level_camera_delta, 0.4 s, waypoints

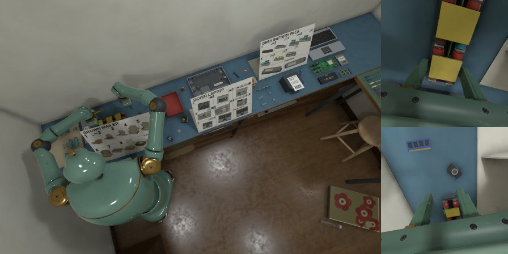R -434 1208 547, 1 100 0, 35 -1 -94, 44. L -692 1324 452, 0 100 0, 35 0 -94, 60. Base. Camera 1354, -2 95 30, 100 2 0

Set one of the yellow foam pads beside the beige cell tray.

R500500499500500501500 L500500500499500500492 B500500500
